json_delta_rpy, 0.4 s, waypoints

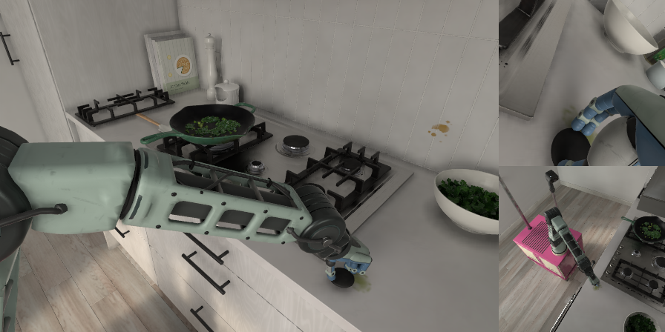R 859 -297 27, 0 0 -100, 94 -34 0, 34, tips 12 16 104, 20 60 105, 5 65 105, -8 34 49, -18 34 44. Camera 420 -465 540, 61 60 -52, 70 -71 0

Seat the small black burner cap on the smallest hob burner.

{"arm": {"position": {"x": 0.0, "y": -0.4, "z": 14.6}, "grip": 0.24, "thumb": {"thumb_x": 1.1, "thumb_y": 13.1, "thumb_z": -2.8}, "index": {"index_x": -1.0, "index_y": -6.0, "index_z": -1.0}, "middle": {"middle_x": 0.0, "middle_y": -7.0, "middle_z": -1.0}, "ring": {"ring_x": -0.1, "ring_y": 0.1, "ring_z": -0.1}, "little": {"little_x": 0.0, "little_y": 1.0, "little_z": -1.0}}}
